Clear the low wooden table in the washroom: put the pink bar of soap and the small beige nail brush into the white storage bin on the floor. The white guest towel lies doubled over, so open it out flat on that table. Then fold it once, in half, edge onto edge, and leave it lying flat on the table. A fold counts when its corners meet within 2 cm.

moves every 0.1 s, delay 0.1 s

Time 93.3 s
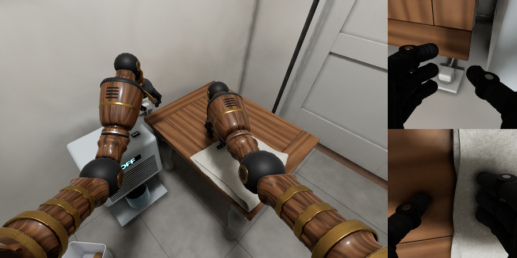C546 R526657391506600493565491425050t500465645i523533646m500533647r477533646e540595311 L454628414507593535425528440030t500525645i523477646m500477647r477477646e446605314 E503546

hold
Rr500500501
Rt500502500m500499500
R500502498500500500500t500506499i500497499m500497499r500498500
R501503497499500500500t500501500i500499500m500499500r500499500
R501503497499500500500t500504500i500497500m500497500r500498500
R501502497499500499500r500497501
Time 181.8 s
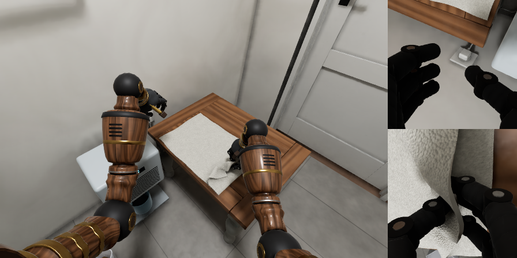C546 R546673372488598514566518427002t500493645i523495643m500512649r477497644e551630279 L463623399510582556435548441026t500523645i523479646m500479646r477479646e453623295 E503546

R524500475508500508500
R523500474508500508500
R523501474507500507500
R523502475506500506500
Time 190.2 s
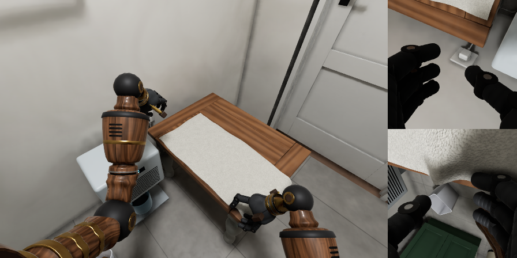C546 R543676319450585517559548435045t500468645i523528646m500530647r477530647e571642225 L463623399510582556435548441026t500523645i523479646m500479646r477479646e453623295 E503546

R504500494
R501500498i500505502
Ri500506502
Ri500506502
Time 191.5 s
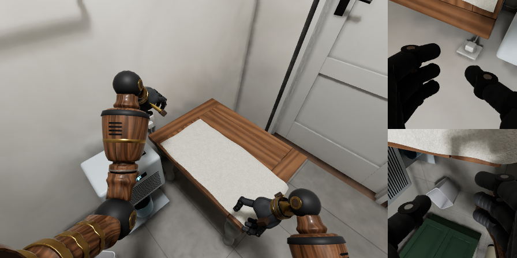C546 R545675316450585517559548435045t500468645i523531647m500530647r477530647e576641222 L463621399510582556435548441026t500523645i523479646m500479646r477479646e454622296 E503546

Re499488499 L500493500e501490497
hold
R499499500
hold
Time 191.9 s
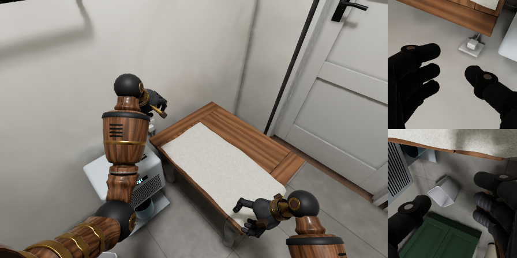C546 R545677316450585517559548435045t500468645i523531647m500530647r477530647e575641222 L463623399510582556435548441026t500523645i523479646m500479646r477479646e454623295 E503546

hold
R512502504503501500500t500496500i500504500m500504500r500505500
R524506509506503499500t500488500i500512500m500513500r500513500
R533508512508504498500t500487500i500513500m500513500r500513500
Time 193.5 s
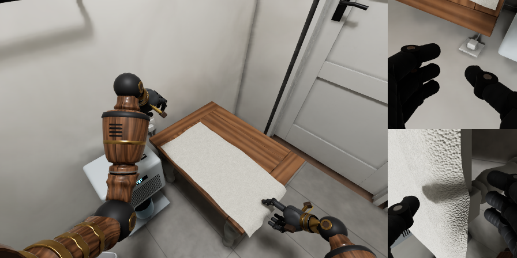C546 R580703332453571552548570447071t500455645i523544647m500543647r477543647e599633222 L463623399510582556435548441026t500523645i523479646m500479646r477479646e453623295 E503546

R488501513
R492498508499500498500t500506500i500497500m500497500r500497500
R498497502497500497500t500503500
R500496500496500497500t500501500i500499500m500499500r500500499
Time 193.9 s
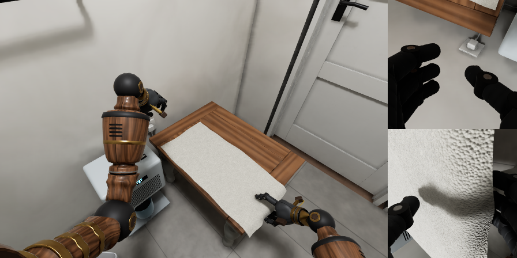C546 R575704338453572552548570447071t500455645i523544647m500543647r477543647e594636227 L463623399510582556435548441026t500523645i523479646m500479646r477479646e454623295 E503546

R500496499497500497500t500509499i500495500m500495500r500495500
R500497499497500497500t500503500i500497500m500497500r500497500
R500497499496500497500t500505500i500495500m500495500r500495500
R501496500497500497500t500504500i500495500m500495500r500495500
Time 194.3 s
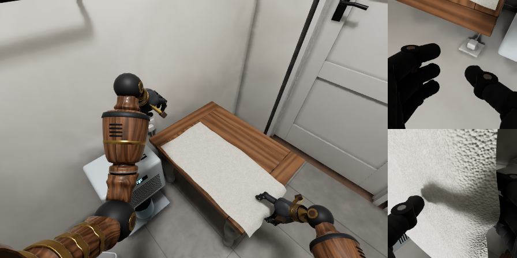C546 R575703338456576548551565444062t500460645i523540647m500540647r477540647e593636227 L463623399510582556435548441026t500523645i523479646m500479646r477479646e454623295 E503546

R501496499497500497500t500505500i500495500m500495500r500495500
R501496499496500497500t500505500i500495500m500495500r500495500
R500497500496500497500t500505500i500495500m500495500r500495500
R500497500495500495500t500505500i500495500m500495500r500495500
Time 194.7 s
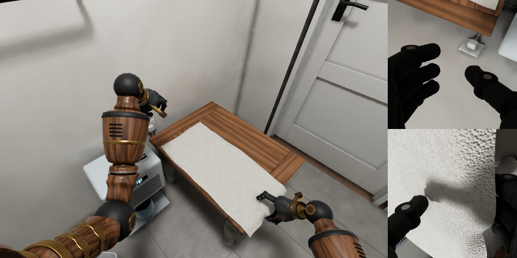C546 R576701337460581544554559440052t500465645i523535647m500534647r477534647e593637228 L463623399510582556435548441026t500523645i523479646m500479646r477479646e453623295 E503546

R500496500494500494500t500505500i500495500m500495500r500495500
R500496500494500494500t500505500i500495500m500495500r500495500
R500498500493500494500t500505500i500495500m500495500r500495500
R499497500493500494500t500505500i500495500m500495500r500495500
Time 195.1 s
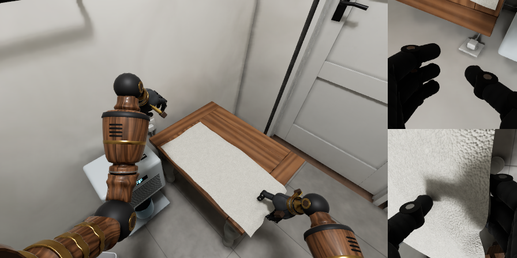C546 R576700337467587537559550436041t500470645i523529647m500529647r477529647e590638231 L463623399510582556435548441026t500523645i523479646m500479646r477479646e454623295 E503546

R500496500493500494500t500505500i500495500m500495500r500495500
R500497500493500494500t500505500i500495500m500495500r500495500
R500497500493500493500t500505500i500495500m500495500r500495500
R500498500492500493500t500505500i500495500m500495500r500495500
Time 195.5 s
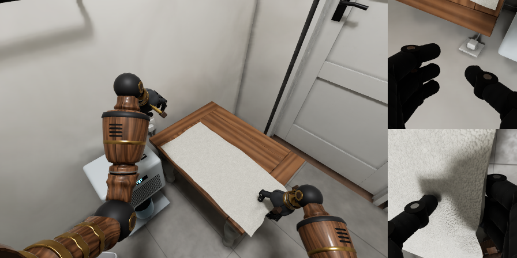C546 R576699337474592528562539432031t500475645i523524647m500524647r477524647e586639236 L463623399510582556435548441026t500523645i523479646m500479646r477479646e454623295 E503546

R499498500492500493500t500505500i500495500m500495500r500495500
R499498501492500492500t500505500i500495500m500495500r500495500
R499498501491500492500t500505500i500495500m500495500r500495500
R499497501491500492500t500505500i500495500m500495500r500495500
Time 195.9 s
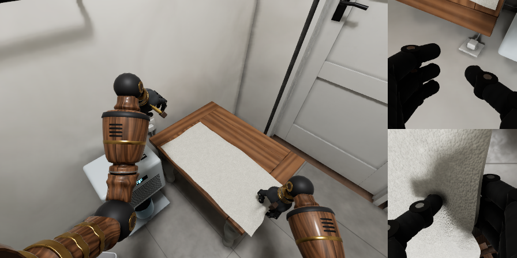C546 R576699337486598516566522428019t500481645i523518647m500517647r477518647e580640242 L463623399510582556435548441026t500523645i523479646m500479646r477479646e453623295 E503546

R499498501492500492500t500505500i500495500m500495500r500495500
R500499500493500493500t500505500i500495500m500495500r500495500
R499499500494500495500t500510496i500495498m500495498r500495498
R499500500495500495500t500521489i500489495m500489495r500489495
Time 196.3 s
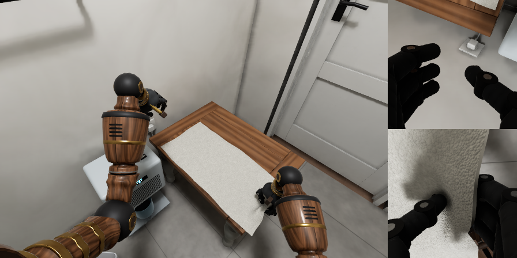C546 R576698337497600504567505426009t500485645i523512647m500512647r477512647e573641249 L463623399510582556435548441026t500523645i523479646m500479646r477479646e454623295 E503546

R500500500495500495500t500530482i500484493m500483493r500483493
R500499501i500486494m500484493r500486494
Rr500491496
Ri500493497
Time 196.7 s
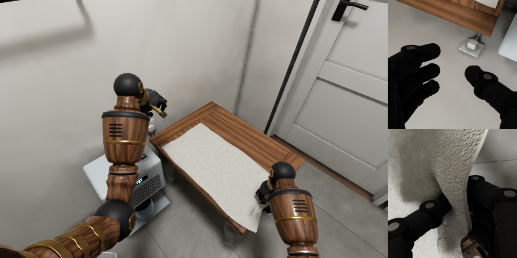C546 R576698337503600498567497426002t500492643i523502642m500511646r477500642e570640253 L463623399510582556435548441026t500523645i523479646m500479646r477479646e454623295 E503546

hold
Rm500481492
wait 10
Rt500519489i500498499m500486494r500499500
Rt500505497i500506502m500495498r500508503
Rt500493502i500513504m500502500r500514505
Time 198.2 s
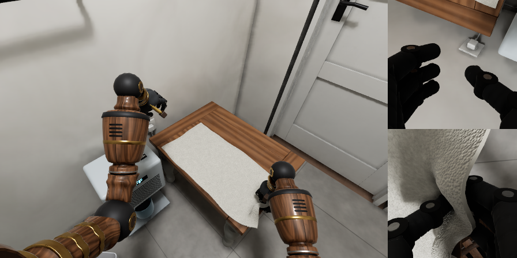C546 R576698337502600498567497426002t500492643i523501642m500512646r477499642e570640253 L463623399510582556435548441026t500523645i523479646m500479646r477479646e454623295 E503546

Rt500491502i500513504m500503500r500515504
Rt500490503i500511503m500504501r500511503
Rt500493502i500505501m500502501r500505501
Ri500501500
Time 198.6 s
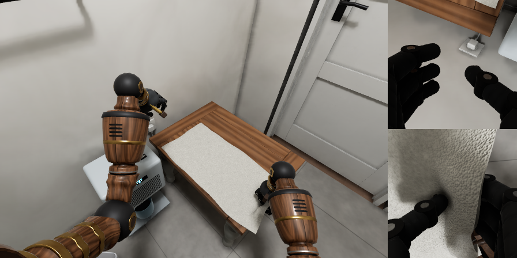C546 R576698337503600498567497426011t500486644i523514646m500514646r477514646e570640253 L463623399510582556435548441026t500523645i523479646m500479646r477479646e454623295 E503546

Rt500497501
Rt500497501
Ri500499500
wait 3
Rt500502500i500497500m500497499r500497500
Rt500507498i500497499m500495499r500496499
Rt500516493i500492497m500491496r500492497
Rt500521490i500490496m500489496r500489496
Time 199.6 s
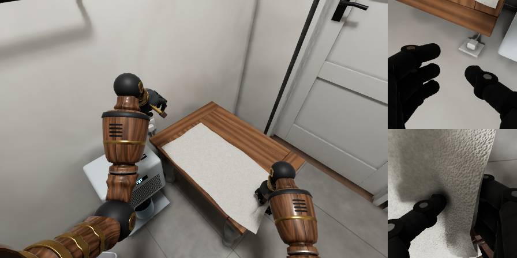C546 R576698337502600498567497426009t500486644i523513646m500512646r477513646e570640253 L463623399510582556435548441026t500523645i523479646m500479646r477479646e454623295 E503546

Rt500519490i500490496m500490496r500490496
Rt500521488i500491496m500487495r500490496
Rt500520489
Rt500518490i500495499r500496499
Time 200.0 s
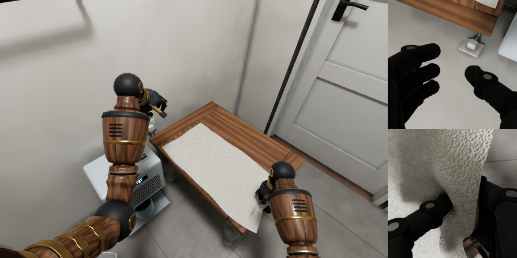C546 R576698337502600498567497426002t500492642i523505643m500512646r477504643e569640253 L463623399510582556435548441026t500523645i523479646m500479646r477479646e454623295 E503546

Rt500517491m500486496
Rt500516492i500497500m500487496r500498500
Rt500515492
Rt500513493i500498499m500488496r500499500
Rt500511495i500499500m500489497r500499500
Rt500510495m500490497r500501500
Rt500509496i500500501
Rt500508497m500491498r500501501
Rt500506497i500501500m500492498r500501501
Rt500506498r500501501
Rt500504498i500501500m500493498r500501501
Rt500503499m500494499r500502501
Rt500502499i500501501
Rm500495499
Rt500502500i500501501
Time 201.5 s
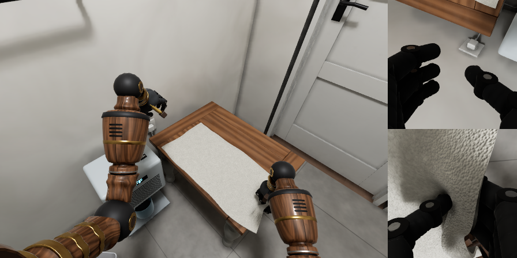C546 R576698337503600498567497426002t500491644i523507646m500511647r477506645e570640253 L463623399510582556435548441026t500523645i523479646m500479646r477479646e454623295 E503546

Rt500501500r500501501
Ri500501500m500496499
hold
Rr500501500
R500500500497499498500t500501500m500497499
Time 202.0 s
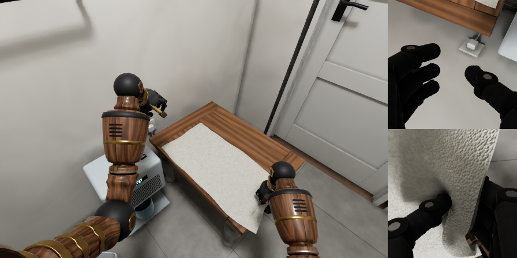C546 R576698337503600498567497426003t500490644i523508646m500511647r477508646e570640253 L463623399510582556435548441026t500523645i523479646m500479646r477479646e454623295 E503546

R499499501492498493500t500500501
R497499503489498489500
R496498504488497488500
R496497504487496487500
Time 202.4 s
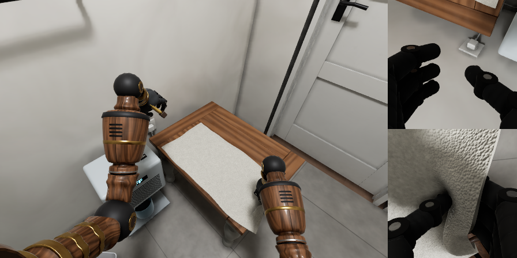C546 R576697338514598486568480429003t500491645i523509646m500511648r477508646e564639259 L463623399510582556435548441026t500523645i523479646m500479646r477479646e454623295 E503546

R496497504487495486500m500496499
R495497505487495486500
R495497505488497487500t500500499
R495497506488498487500t500501499
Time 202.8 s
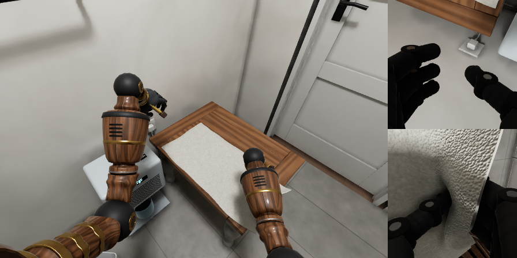C546 R574696339534588469566453441003t500490645i523509646m500511648r477509646e555635271 L463623399510582556435548441026t500523645i523479646m500479646r477479646e454623295 E503546

R494498507489499487500
R493497507491500489500
R493497506494500492500
R495498505496500496500
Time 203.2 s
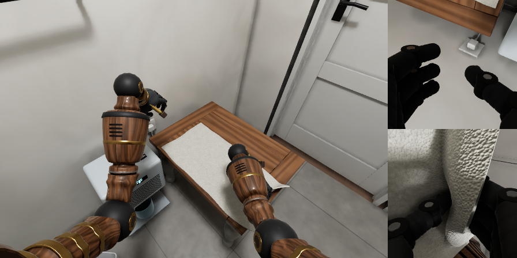C546 R572695342549575456556434450003t500490645i523509646m500511648r477509646e550627284 L463623399510582556435548441026t500523645i523479646m500479646r477479646e454623295 E503546

hold
R500499500
hold
hold
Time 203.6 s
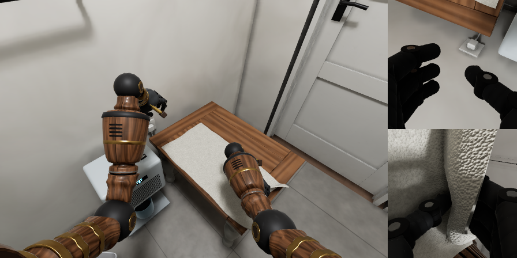C546 R571694343551573454555432452003t500490645i523509646m500511648r477509646e549623289 L463623399510582556435548441026t500523645i523479646m500479646r477479646e454623295 E503546

hold
hold
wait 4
R497498503500502500500
R494496507500504500500
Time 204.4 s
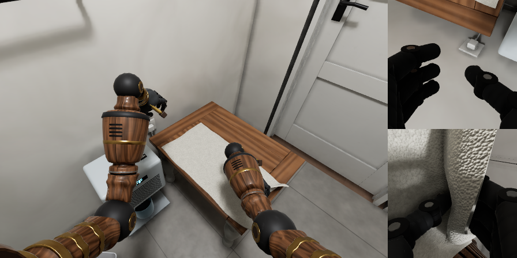C546 R571694343551573454555432452003t500490645i523509646m500511648r477509646e549623288 L463623399510582556435548441026t500523645i523479646m500479646r477479646e454623295 E503546

R492494509501505500500
R491494510502506501500
R490494511503507503500r500499500
R490494511503507503500
